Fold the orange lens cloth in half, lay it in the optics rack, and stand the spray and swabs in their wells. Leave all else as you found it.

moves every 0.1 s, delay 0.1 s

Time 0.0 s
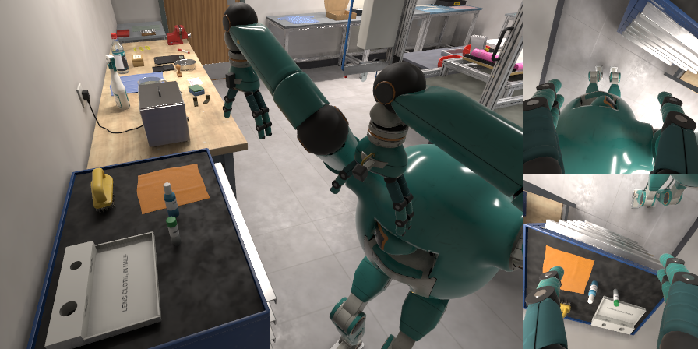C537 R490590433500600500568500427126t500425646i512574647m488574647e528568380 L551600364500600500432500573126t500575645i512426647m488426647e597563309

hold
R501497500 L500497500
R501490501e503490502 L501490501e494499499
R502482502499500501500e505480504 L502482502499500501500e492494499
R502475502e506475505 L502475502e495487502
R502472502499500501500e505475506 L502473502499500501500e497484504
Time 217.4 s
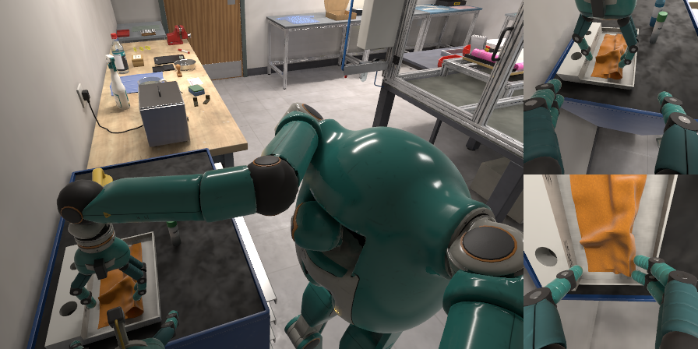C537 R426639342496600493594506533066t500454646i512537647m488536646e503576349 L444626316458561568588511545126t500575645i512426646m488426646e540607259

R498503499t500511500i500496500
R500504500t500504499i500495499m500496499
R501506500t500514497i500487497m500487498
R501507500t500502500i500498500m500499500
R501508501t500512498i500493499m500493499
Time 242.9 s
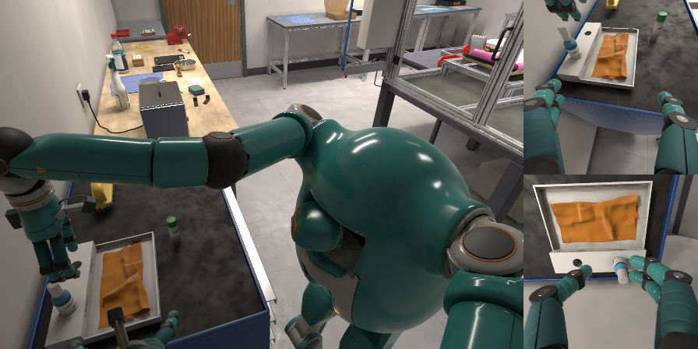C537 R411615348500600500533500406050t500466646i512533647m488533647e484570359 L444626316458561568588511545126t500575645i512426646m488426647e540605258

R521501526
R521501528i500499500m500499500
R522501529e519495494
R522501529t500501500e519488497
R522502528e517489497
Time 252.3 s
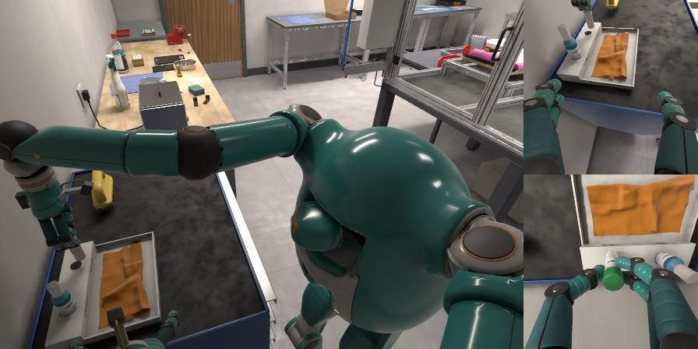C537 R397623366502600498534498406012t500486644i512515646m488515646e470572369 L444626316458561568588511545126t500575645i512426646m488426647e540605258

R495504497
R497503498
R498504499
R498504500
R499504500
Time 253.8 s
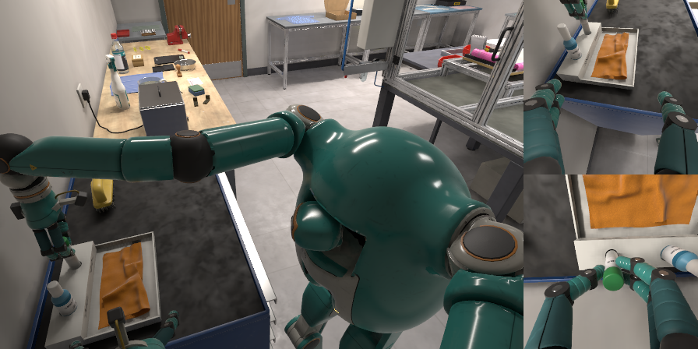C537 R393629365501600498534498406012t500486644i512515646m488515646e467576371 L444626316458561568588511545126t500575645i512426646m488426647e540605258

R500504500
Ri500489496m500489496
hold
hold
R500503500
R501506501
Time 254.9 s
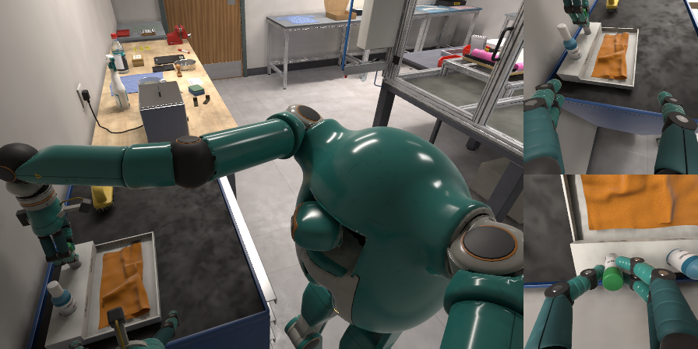C537 R394634365501600498533498406012t500485644i512514646m488515646e468578370 L444626316458561568588511545126t500575645i512426646m488426647e540605258

R500504500
R500503500
R500502500
R500502500
hold
hold
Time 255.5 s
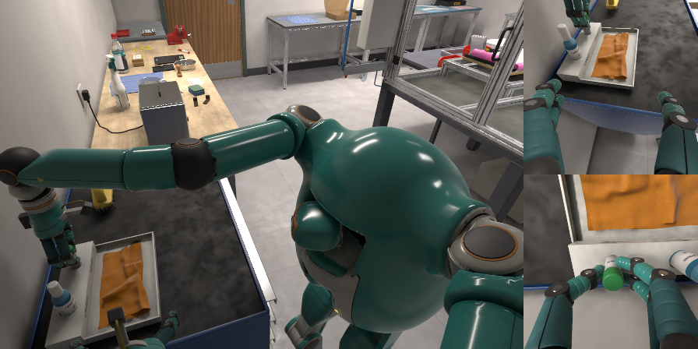C537 R394635365501600498534498406012t500485644i512514646m488515646e468579370 L445626316458561568588511545126t500575645i512426646m488426647e540605258

R500501500t500506498i500495498m500495498
Rt500499500i500499500m500499500
R500500500t500498500i500501500m500501500
Rt500497500i500503500m500503500
Rt500497500i500504500m500504500
Rt500492500i500509500m500509500
R500499500t500488501i500512501m500512501
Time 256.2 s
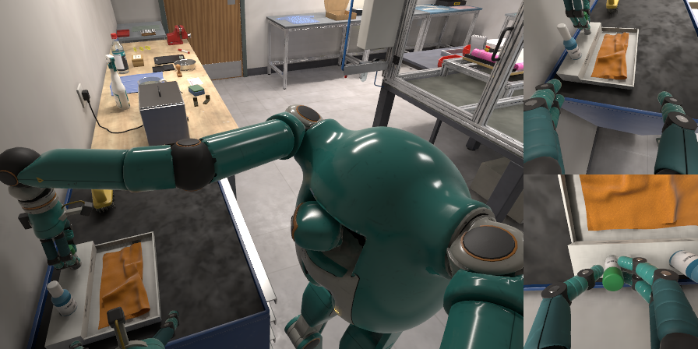C537 R394635365501600498534498406020t500481644i512518646m488518646e468579369 L444626316458561568588511545126t500575645i512426646m488426647e540605258

hold
Rt500494501
Ri500503500
hold
Rt500499500m500501500
R500499500
R500498500t500499500i500501500m500501500
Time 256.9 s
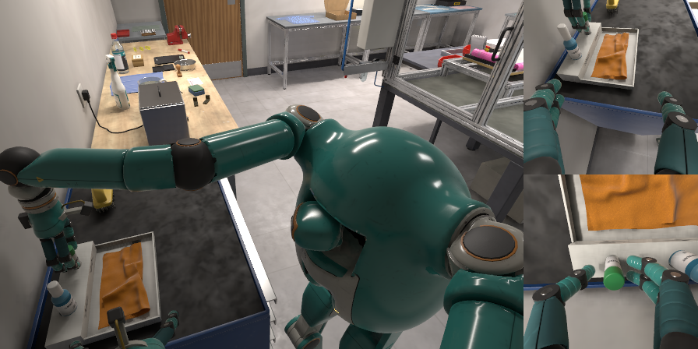C537 R394635365501600498534498406043t500470646i512530647m488529647e468579369 L444626316458561568588511545126t500575645i512426646m488426647e540605258

R500496500t500499500
R500495500t500499500i500501500m500501500
R500495500
R500494500t500499500i500501500m500501500
R500493500
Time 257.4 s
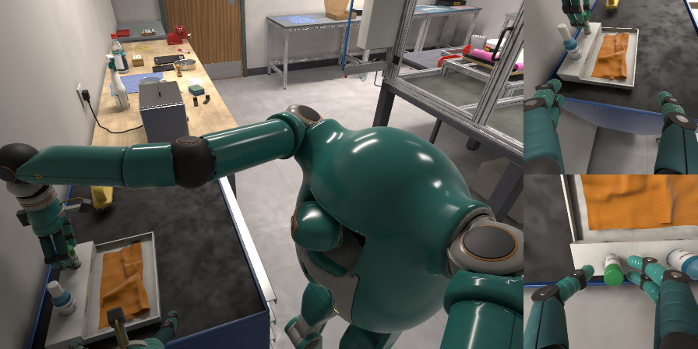C537 R394633365501600498534498406045t500468646i512531647m488530647e468578370 L444626316458561568588511545126t500575645i512426646m488426647e540605258

R499493500t500499500i500501500m500501500
R500492500m500501500
R500491500t500498500i500501500m500502500
R500490500i500501500
R501489500501500500500i500502500m500502500
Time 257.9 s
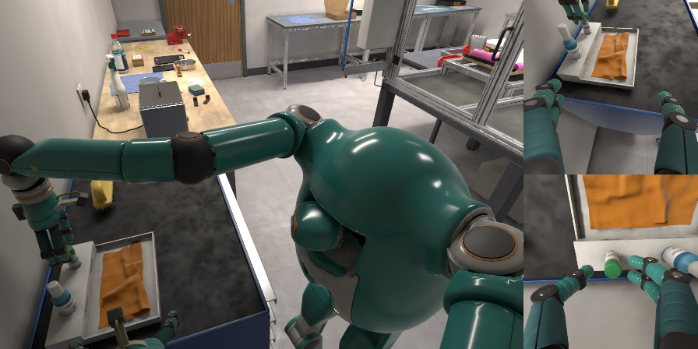C537 R394629365501600498534498406047t500467645i512531647m488532647e468576371 L444626316458561568588511545126t500575645i512426646m488426647e540605258

R502487500501500501500t500499500
R502486500501500501500t500497500i500504500m500503500
R503485501t500497500m500503500
R505485503501500500500t500496500i500504500m500504500
R509484505t500492500i500507500m500508500e510487495
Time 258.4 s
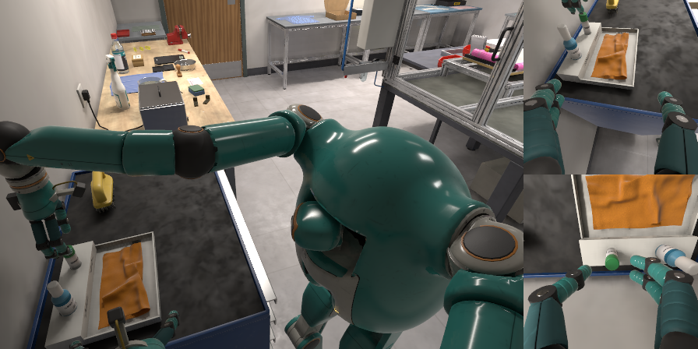C537 R395622365500600499533499406054t500464645i512535647m488535647e469573371 L444626316458561568588511545126t500575645i512426646m488426647e540605258

R514484506t500496500i500504500m500504500
R519484509t500490500i500510500m500510500
R521484511t500496500i500504500m500504500
R522486511t500490500i500511500m500511500
R521489511t500496500i500504500m500504500
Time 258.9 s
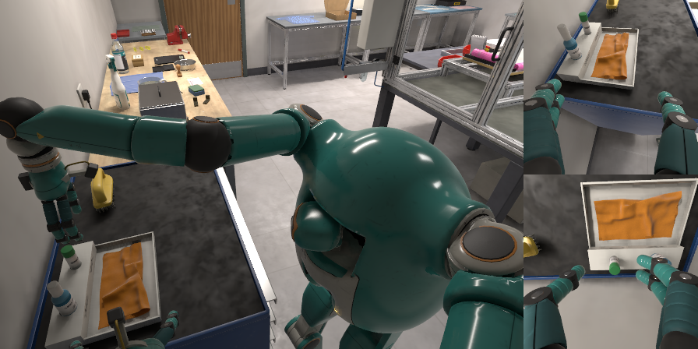C537 R403613369500600500534500406073t500454646i512544647m488544647e477566366 L444626316458561568588511545126t500575645i512426646m488426647e540605258

R520491510t500489500i500511500m500511500
R519492509t500496500i500504500m500503500
R519493509t500490500i500510500m500510500
R518494508t500497500i500503500m500503500
R517494508t500490500i500510500m500510500
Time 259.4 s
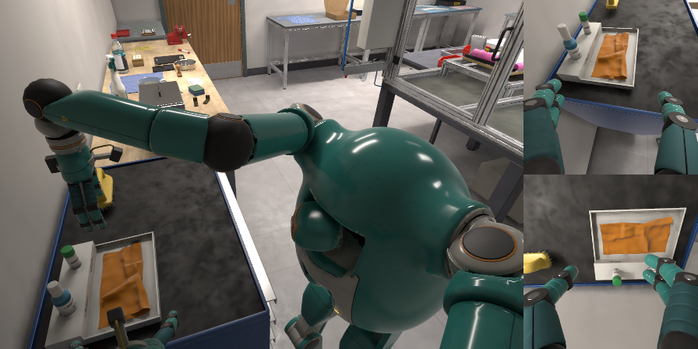C537 R414608375500600500533500406093t500444646i512555647m488554647e486562361 L444626316458561568588511545126t500575645i512426646m488426647e540606258

R516494508t500496500i500502500m500502500
R515496507t500491499i500509499m500509499
R514497506t500498499i500503499m500503499
R513498506t500491500i500511500m500511500e510494498
R511499505t500491500i500510500m500510500e509496498
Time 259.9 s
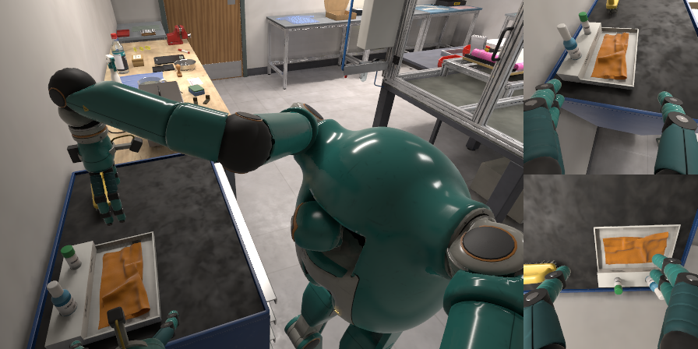C537 R423605379500600500534500406113t500434645i512564647m488564647e493561358 L444626316458561568588511545126t500575645i512426646m488426647e540606258

R506499503t500493500
Rt500497500
R500501500
hold
hold
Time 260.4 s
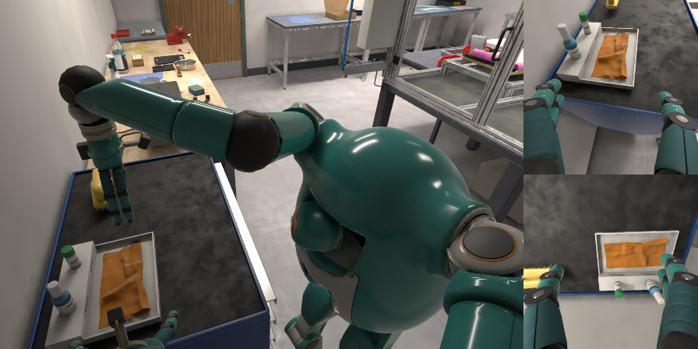C537 R426605380500600500533500406126t500425645i512574647m488574647e496560357 L444626316458561568588511545126t500575645i512426646m488426647e540605258

hold
hold
hold
hold
hold
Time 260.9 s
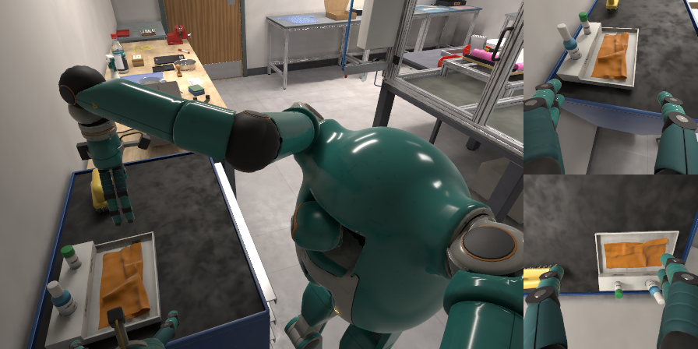C537 R426605380500600500533500406126t500425645i512574647m488574647e496560357 L444626316458561568588511545126t500575645i512426646m488426647e540605258

hold
hold
hold
hold
hold
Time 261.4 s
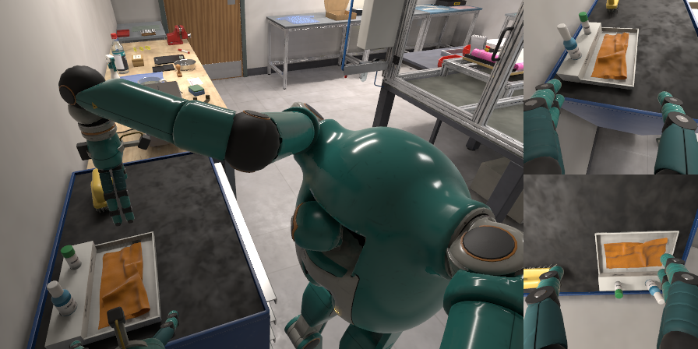C537 R426605380500600500533500406126t500425645i512574647m488574647e496560357 L444626316458561568588511545126t500575645i512426646m488426647e540605258

done
